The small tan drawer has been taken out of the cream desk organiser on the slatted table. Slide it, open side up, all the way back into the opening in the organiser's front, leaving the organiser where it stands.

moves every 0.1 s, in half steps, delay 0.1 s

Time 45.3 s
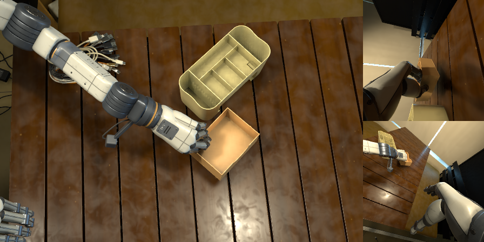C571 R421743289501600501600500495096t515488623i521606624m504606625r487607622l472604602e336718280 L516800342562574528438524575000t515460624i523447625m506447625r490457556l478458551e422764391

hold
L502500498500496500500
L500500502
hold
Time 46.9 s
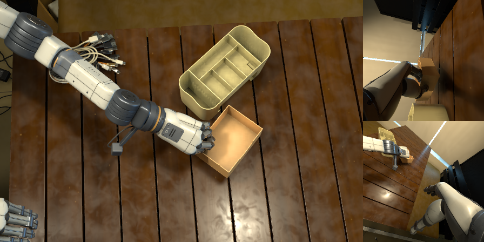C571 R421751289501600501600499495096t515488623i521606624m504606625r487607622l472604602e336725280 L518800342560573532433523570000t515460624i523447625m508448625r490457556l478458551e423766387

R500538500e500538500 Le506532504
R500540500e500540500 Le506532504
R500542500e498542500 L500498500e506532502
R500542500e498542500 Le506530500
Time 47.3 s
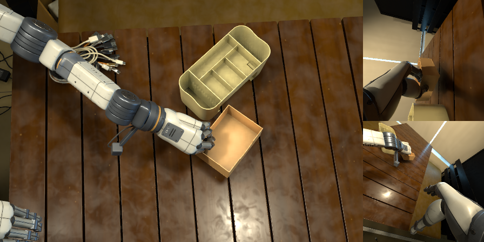C571 R421759289501600501600500495096t515488623i521606624m504606625r487607622l472604602e336734280 L518800342560573532433524570000t515460624i523447625m508448625r490457556l478458551e424773388

R500544500e498542500 Le506528500
R500544500e498542500 Le506526500
R500544500e500544500 Le506526498
R500542500e500542500 Lt500488496i499504499m498509495e506526498
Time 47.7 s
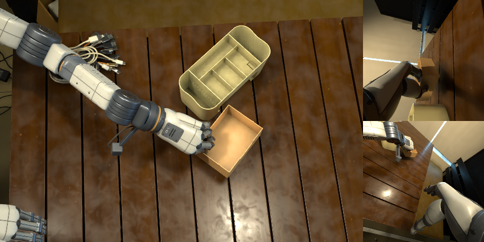C571 R421769289501600501600499495096t515488623i521606624m504606625r487607622l472604602e336743280 L518800342560573532433523570000t515460624i523447625m508448625r490457556l478458551e426779388

R500540500e500542500 Le506526498
R500538500e500542500 L500500500e504526496
R500534500e500538500 Le504522496
R500532500e500534500 L500500500e504518496
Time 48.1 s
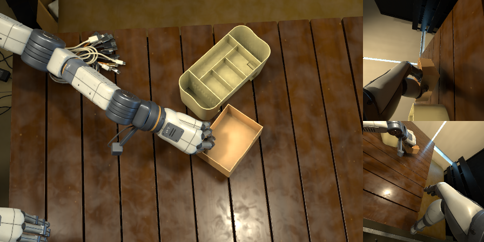C571 R421778289501600501600499495096t515488623i521606624m504606625r487607622l472604602e336752280 L518800342560573532433523570000t515460624i523447625m507448625r490457556l478458551e427785388

R500528500e500530500 Le504516496
R500524500e500524500 Le502514496
R500520500e498520500 L500502500e502510498
R500516500e498516500 Le502508498
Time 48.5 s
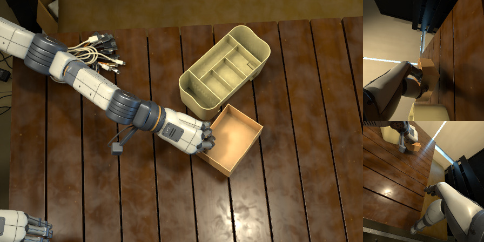C571 R421783289501600501600500495096t515488623i521606624m504606625r487607622l472604602e336759280 L518800342560573532433524570000t515460624i523447625m507448625r490457556l478458551e428788387

R500512500e498512500
R500508500
hold
hold
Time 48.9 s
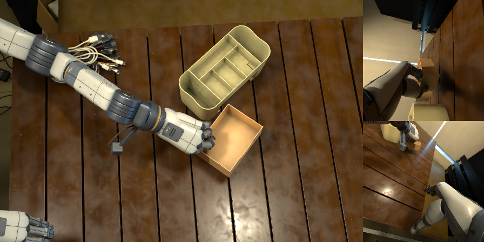C571 R421786289501600501600499495096t515488623i521606624m504606625r487607622l472604602e336761280 L518800342560573532433523570000t515460624i523447625m507448625r490457556l478458551e428790387

hold
L506512504502498502500
L512522509502496504500
L515526511502494506500
L517526513502494508500
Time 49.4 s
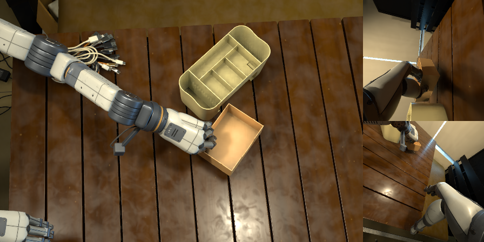C571 R421786289501600501600499495096t515488623i521606624m504606625r487607622l472604602e336761280 L519803343558574534431522569000t515460624i523447625m507448625r490457556l478458551e428789386

L517522515500494504500
L517518515500492500500
L513514515500492500500
L505508510
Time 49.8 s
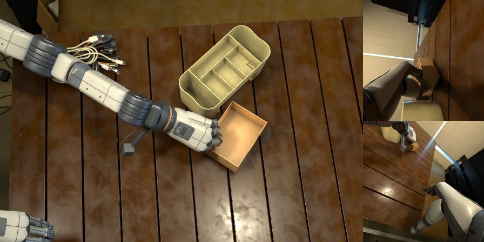C571 R421786289501600501600500495096t515488623i521606624m504606625r487607622l472604602e336761280 L523808346553576537427519566000t515460624i523447625m507448625r490457556l478458551e428785384

hold
L502502502
hold
hold
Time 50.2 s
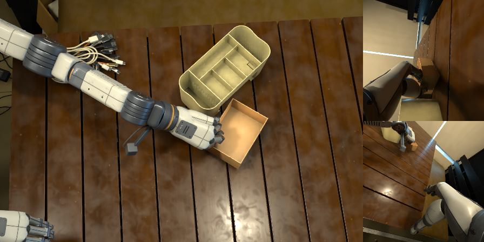C571 R421786289501600501600500495096t515488623i521606624m504606625r487607622l472604602e336761280 L523809348552576538426519564000t515460624i523447625m507448625r490457556l478458551e428784384

hold
L500500502502496500500
L502498504504492502500
L502498506502492502500
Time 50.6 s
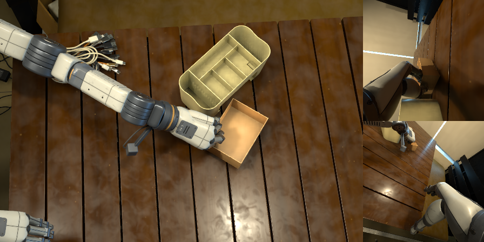C571 R421786289501600501600500495096t515488623i521606624m504606625r487607622l472604602e336761280 L523809348552576539425518564000t515460624i523447625m507448625r490457556l478458551e428784384

L500496506500494500500
L500498508500494500500
L502496508500494500500
L502496506500494500500
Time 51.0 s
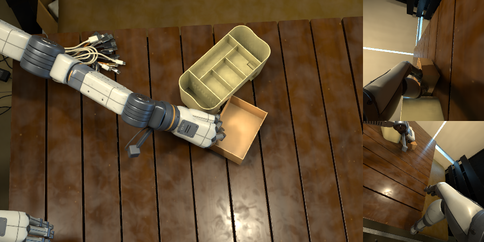C571 R421786289501600501600500495096t515488623i521606624m504606625r487607622l472604602e336761280 L523808350549576542422517560000t515460624i523447625m507448625r490457556l478458551e428781382

L502498506500494500500
L502502506500494500500
L502500506500494500500
L502500504
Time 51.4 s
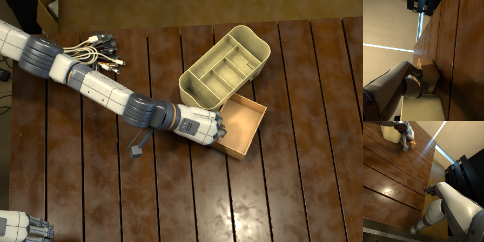C571 R421786289501600501600500495096t515488623i521606624m504606625r487607622l472604602e336761280 L524808351547576545419517556000t515460624i523447625m507448625r490457556l478458551e427779381

hold
L500500500
hold
hold
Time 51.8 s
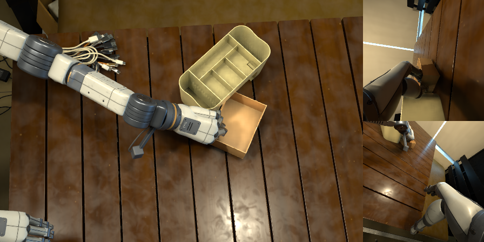C571 R421786289501600501600500495096t515488623i521606624m504606625r487607622l472604602e336761280 L524808352546576545418517555000t515460624i523447625m507448625r490457556l478458551e427777380

L500502500
L500504500t501491497i500503499m498507496
Lt500497499i500501500m499502499
Lt500501500i500499500m500499500
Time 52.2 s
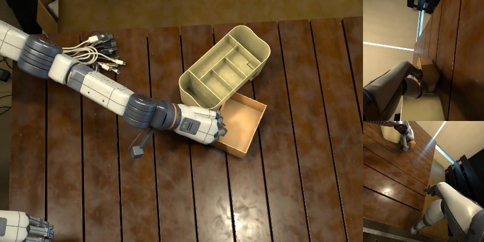C571 R421786289501600501600500495096t515488623i521606624m504606625r487607622l472604602e336761280 L524809352546576545418517555000t515461624i524447625m507448625r490457556l478458551e427778380

Lt500503500i500497500m501497500
Lt500505500i500495500m501495500
Lt500508500i500492500m500491500r500500503l500502504
Lt500505500i500494500r500501504l500501503
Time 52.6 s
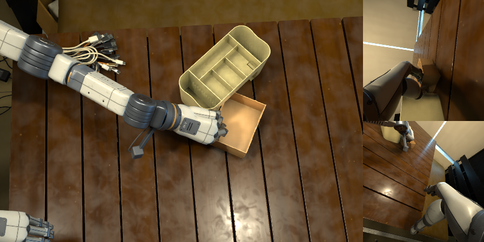C571 R421786289501600501600500495096t515488623i521606624m504606625r487607622l472604602e336761280 L524809352546576545418517555005t515464624i524444625m507445625r490457556l478458551e427778380

Lm499496500r500502507l501502506
Lr500501504l500500503
Lr500499503l500500503
Lr500500502l500500502
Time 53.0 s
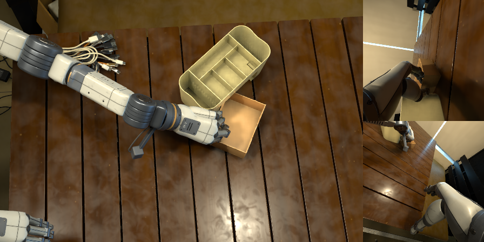C571 R421786289501600501600500495096t515488623i521606624m504606625r487607622l472604602e336761280 L524809352546576545418517555016t515469624i524438625m507438625r490459562l478460556e427778380

Lr500500502
hold
L500498500r500501502l501500501
L500490500500502496500
L500480498502504494500l500501501
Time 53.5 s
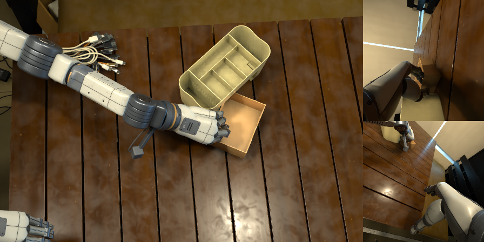C571 R421786289501600501600500495096t515488623i521606624m504606625r487607622l472604602e336761280 L524808352547576545418517555016t515469624i524438625m506438625r490459565l479460559e427778380

L494470492510508493500l500501501
L489462485516514493500
L483468485524518497500
L479476489530518502500
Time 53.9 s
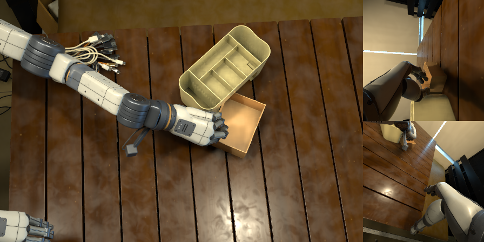C571 R421786289501600501600499495096t515488623i521606624m504606625r487607622l472604602e336761280 L523801350554569548424516563016t515469624i524438625m506438625r490460566l479461560e428782383

L479484489532516504500
L484488491532516506500
L484490493532516506500
L482490493532516506500
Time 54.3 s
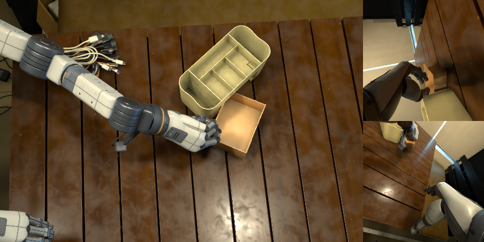C571 R421786289501600501600500495096t515488623i521606624m504606625r487607622l472604602e336761280 L519797348558559556433497574016t515469624i524438625m506438625r490460566l479461560e427781381

L482492495534516506500
L482490495534518506500
L482490493532518506500
L480492495532516506500
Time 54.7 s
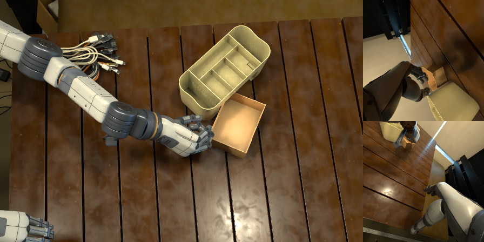C571 R421786289501600501600500495096t515488623i521606624m504606625r487607622l472604602e336761280 L515795347564547561443474578016t515469624i524438625m506438625r490460566l479461560e427780380

L482494495528514506500
L486494497522512505500
L494496500512506503500
hold
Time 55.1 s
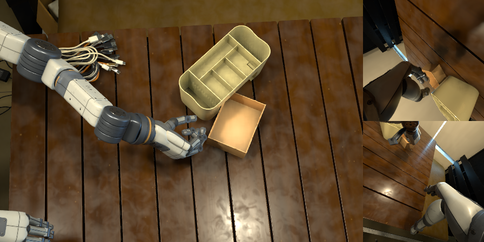C571 R421786289501600501600500495096t515488623i521606624m504606625r487607622l472604602e336761280 L512793347568538562453458577016t515469624i524438625m506438625r490460566l479461560e426779379

L500500500
hold
Li500499500
Lt509495500i502486502m500495502r500500501
Lt533482495i505460499m501469506r500502515l501501506
Lt548466481i509434482m500435496r496476547l496491531
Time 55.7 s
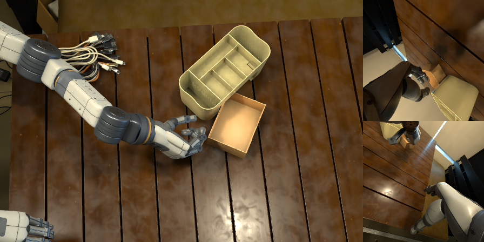C571 R421786289501600501600500495096t515488623i521606624m504606625r487607622l472604602e336761280 L512793347568537563453457577017t517468624i524435626m506437626r490460566l479461560e426779379

Lt541452466i508438472m499425480r490426548l483455544
Lt522460467i505458471m498442472r488397513l469422519
Lt504476480m499468475r491419484l475427492
Lt500490491i500492491m500486485r496461476l489458478
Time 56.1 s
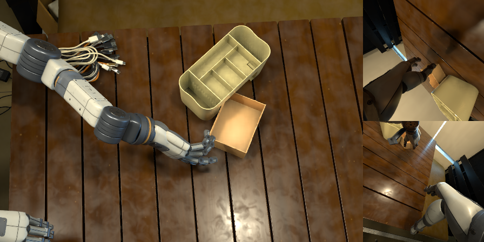C571 R421786289501600501600500495096t515488623i521606624m504606625r487607622l472604602e336761280 L512793347568538563453457577048t570422595i534362602m506357612r481393620l461420606e426779379

Lt499497498r499488487l499487487
Li500498498m500497496l501496495
L500502500i499506507m500503503r500502502l501502502
L498510502502498500500i500505506r500502502
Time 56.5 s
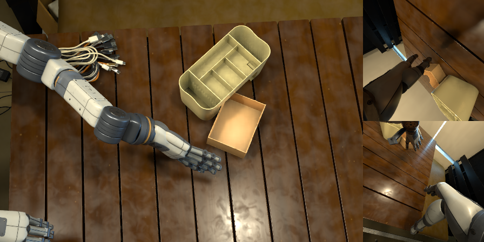C571 R421786289501600501600500495096t515488623i521606624m504606625r487607622l472604602e336761280 L512793347568538563453457577049t569413587i534354593m506345600r477355597l451379585e426779379

L498518504502496500500
L496524504502494502500i499505505m500499499r500499499l500499499
L494526504502492502500i499505505m500499498r500499499l500499499
L494526506504490502500i499505505m500499499
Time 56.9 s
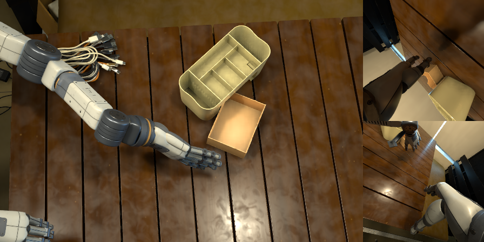C571 R421786289501600501600500495096t515488623i521606624m504606625r487607622l472604602e336761280 L511796347566537565451456575043t569413587i534360600m506351607r478359602l452382590e426781379

L495524510504490502500i499506505
L497516512502492500500i499506505m500499499r500501500l500500499
L501510514502494500500i499506505
L505504516i499508506r500495494l499496495
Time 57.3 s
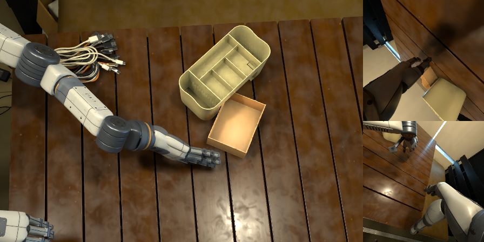C571 R421786289501600501600500495096t515488623i521606624m504606625r487607622l472604602e336761280 L510801349561536570446454571039t569413587i532368607m506350607r478359602l452382590e425782377

L507500518i499509506
L507500518i499510506
L505500516502498500500i499510505r499495494l499496495
L505500516i499510504m500496495r499496495
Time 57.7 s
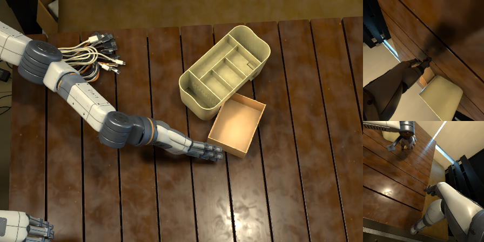C571 R421786289501600501600499495096t515488623i521606624m504606625r487607622l472604602e336761280 L511801353560536571445453570034t569413587i531378615m506350607r478357599l452380587e426783380

L505498518i499510504r499497495l499497496
L505500518i499500500m500496494l500498497
L505500516502498500500t499499499i500501501m500497496r500500499l500499499
L503500514t497498499i499503501m500498498r500499499
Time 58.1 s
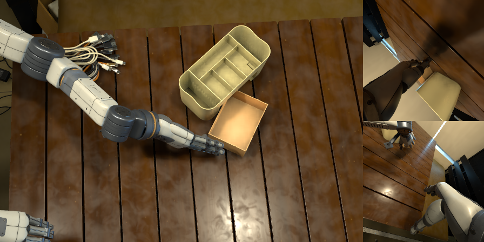C571 R421786289501600501600499495096t515488623i521606624m504606625r487607622l472604602e336761280 L512801357560535572445453569029t569413587i530389619m506349605r477354597l451377583e427784383

L503500510t496497499i499506502m500499499r500499499l500501500
Lt495496498l500501501
L500500500t495496498i500503501
Li500503501l501503504
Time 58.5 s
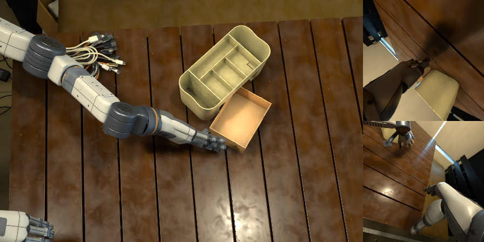C571 R421786289501600501600500495096t515488623i521606624m504606625r487607622l472604602e336761280 L513801359559535573444452568025t565410586i529392620m506348604r477354597l451378584e428785384

Lt497498499i500503501
L500500500i500503501
Li500503500l500502502
Lt499500500l500502502
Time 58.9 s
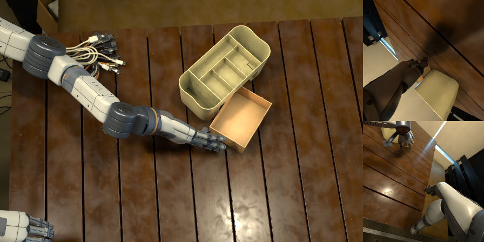C571 R421786289501600501600500495096t515488623i521606624m504606625r487607622l472604602e336761280 L513801359559535573444452568020t561407584i529395621m506348604r477354597l452381588e428785384

Li499503500
Lt499500500i499504501l501502502
Li499504501
Li499504501l501502502
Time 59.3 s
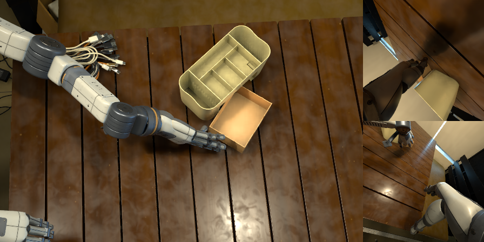C571 R421786289501600501600500495096t515488623i521606624m504606625r487607622l472604602e336761280 L513801359559535573444452568018t560406584i528400622m506348604r477354597l453383590e428785384

Li500504501l501502502
Ll500502502
Li500503500l500502502
Li499502500l500502502
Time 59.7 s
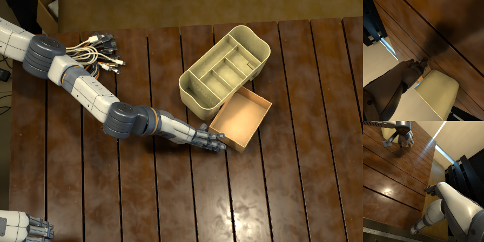C571 R421786289501600501600500495096t515488623i521606624m504606625r487607622l472604602e336761280 L513801359559535573444452568015t559406584i528405623m506348604r477354597l453386593e428785384

Li499503500
Li499503500
Li500503500
Li500503500
Li500503500
Li500503500
Li499503500
Li499503500
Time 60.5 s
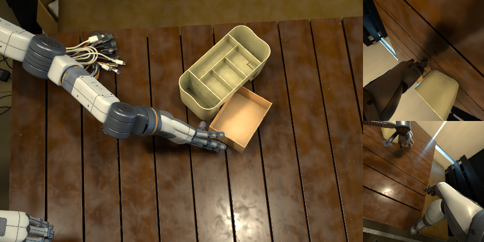C571 R421786289501600501600500495096t515488623i521606624m504606625r487607622l472604602e336761280 L513801359559535573444452568012t559406584i526412623m506348604r477354597l453387594e428785384

Li499503500
Li500503500
Li500503500
Li500503500
Li500503500
Li500503500
hold
Li499502500
Li499502499
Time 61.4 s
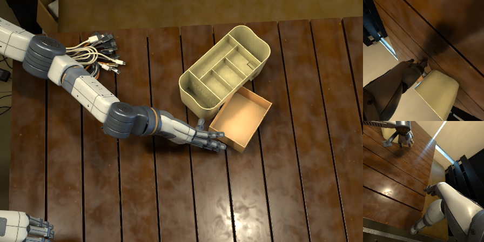C571 R421786289501600501600500495096t515488623i521606624m504606625r487607622l472604602e336761280 L513801359559535573444452568008t559406584i525420623m506348604r477354597l453387594e428785384

hold
Li500502500
Li500503500
Li500503500
hold
Li500502499
hold
Li500502499
Li499503500
Li499503500
Li500503500
Li500502499
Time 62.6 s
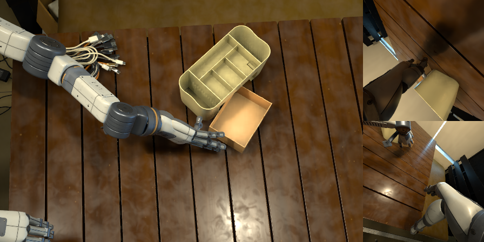C571 R421786289501600501600500495096t515488623i521606624m504606625r487607622l472604602e336761280 L513801359559535573444452568003t559406584i524428621m506348604r477354597l453387594e428785384

hold
Li500502499
Li500502499
Li500503499
hold
Li499503499
hold
Li499503499
hold
Li500502499
Li500502499
Li500502499
Li500503499
hold
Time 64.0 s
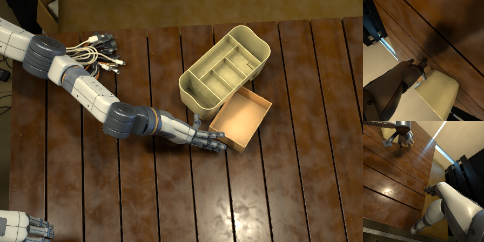C571 R421786289501600501600500495096t515488623i521606624m504606625r487607622l472604602e336761280 L513801359559535573444452568000t559406584i523438617m506348604r477354597l453387594e428785384

Li500502499
Li500502499
hold
Li499502499
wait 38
L494494494
L489488485i501499501
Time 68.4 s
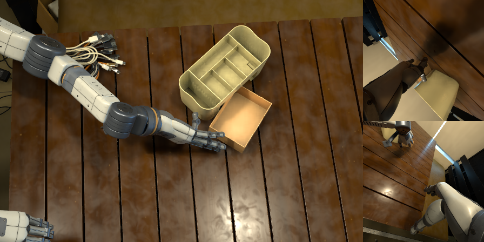C571 R421786289501600501600500495096t515488623i521606624m504606625r487607622l472604602e336761280 L513801359559535573444452568000t559406584i522442615m506348604r477354597l453387594e428785384

L487486481t502501501i503478507m500499498r500500499l499497497
L487488485t506504502i509437499m500497496r500498498l498492492
L492492492t507505502i511419478m500495494r500498497l498490489
Lt507505502l498492491
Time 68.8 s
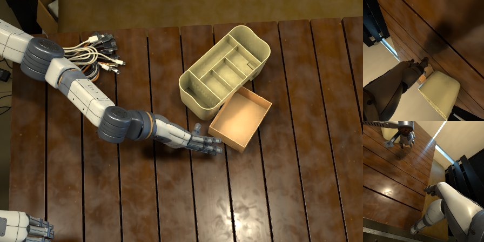C571 R421786289501600501600500495096t515488623i521606624m504606625r487607622l472604602e336761280 L510798356559535573444452568020t563409585i528399622m506348604r477355597l452382589e427784382

L500500500i503476482r500497496
Li501492490
hold
hold
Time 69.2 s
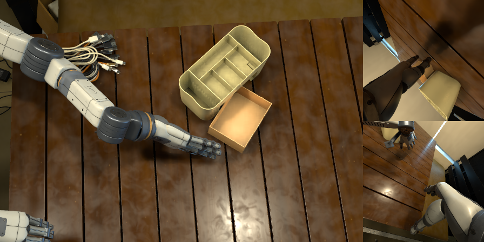C571 R421786289501600501600500495096t515488623i521606624m504606625r487607622l472604602e336761280 L510798355559535573444452568048t569413587i534356596m506344599r477353595l451377583e427783381

hold
hold
hold
L498506496488494499500
L497510490476488499500
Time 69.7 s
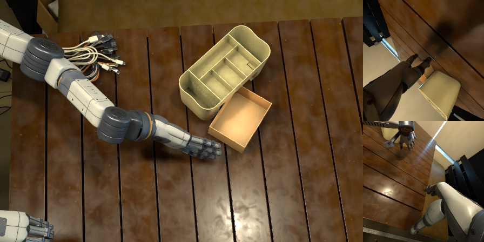C571 R421786289501600501600500495096t515488623i521606624m504606625r487607622l472604602e336761280 L510798355558535573444453568049t569413587i534354593m506344599r477353595l451377583e427783381

L495516484466482498500
L493518482460478500500
L493518476454476501500
L494516472448476501500
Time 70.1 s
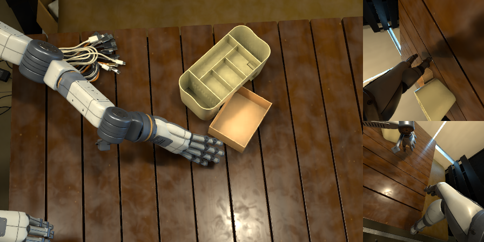C571 R421786289501600501600500495096t515488623i521606624m504606625r487607622l472604602e336761280 L508803351549554568433472569049t569413587i534354593m506344599r477353595l451377583e426784380

L494514468446474501500
L494514466446474501500
L496508462448476503500
L500504460446476503500
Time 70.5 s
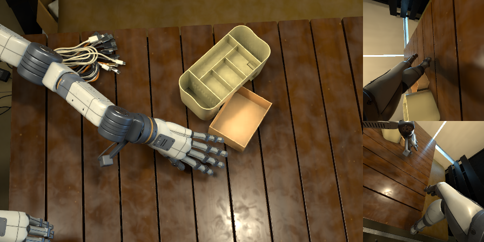C571 R421786289501600501600500495096t515488623i521606624m504606625r487607622l472604602e336761280 L507807343537579549421499561049t569413587i534354593m506344599r477353595l451377583e426785379

L500500460446474503500
L500502460446474505500
L502498460446476507500
L502494460446476507500
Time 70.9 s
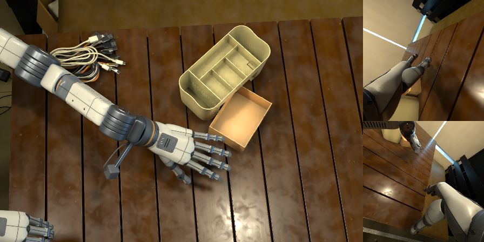C571 R421786289501600501600500495096t515488623i521606624m504606625r487607622l472604602e336761280 L507807332528594520410518541049t569413587i534354593m506344599r477353595l451377583e425785377

L502490462446476507500
L502490464448476507500
L504486466448474507500
L506484468445474509500
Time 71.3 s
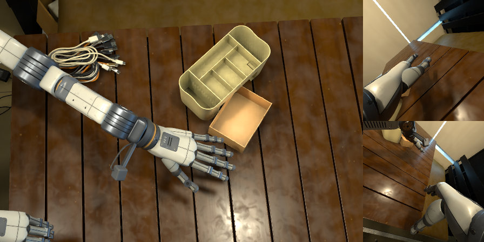C571 R421786289501600501600500495096t515488623i521606624m504606625r487607622l472604602e336761280 L507805323523596485404525514049t569413587i534354593m506344599r477353595l451377583e424785376

L508480472445474511500
L509478477445474511500
L511476481447472511500
L511478485447472511500
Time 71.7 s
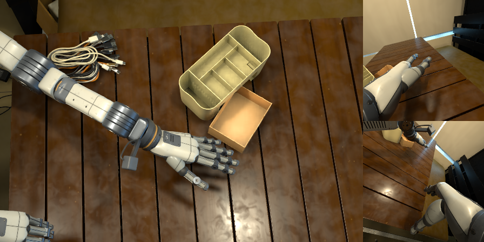C571 R421786289501600501600500495096t515488623i521606624m504606625r487607622l472604602e336761280 L509799316523584451403518485049t569413587i534354593m506344599r477353595l451377583e423786375

L513476489447472511500
L514478493449470511500
L516474499447470513500
L518476503447470513500
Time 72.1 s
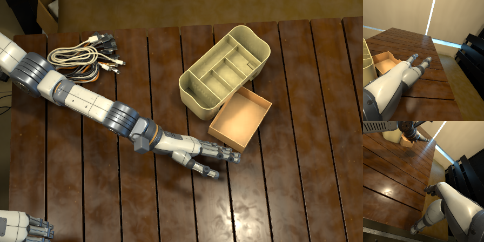C571 R421786289501600501600500495096t515488623i521606624m504606625r487607622l472604602e336761280 L513793313530562428408499461049t569413587i534354593m506344599r477353595l451377583e422788374

L521478509447468513500
L521482513449468513500
L521482519449466513500
L519482521449466513500
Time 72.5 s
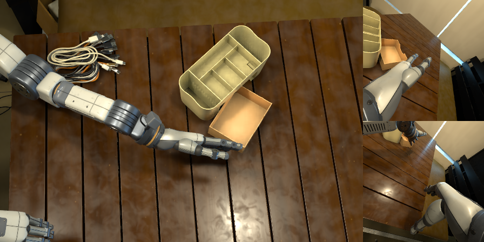C571 R421786289501600501600500495096t515488623i521606624m504606625r487607622l472604602e336761280 L518787315544535417421472446049t569413587i534354593m506344599r477353595l451377583e421788373

L519486523453468511500
L517490525459472510500
L513494523465476508500
L509496517474482506500
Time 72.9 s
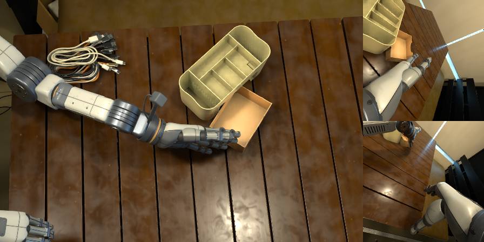C571 R421786289501600501600500495096t515488623i521606624m504606625r487607622l472604602e336761280 L523783321561511422437447443049t569413587i534354593m506344599r477353595l451377583e420789372

L504496508488490503500
L502498504
L500498500500500500500
L500500500
hold
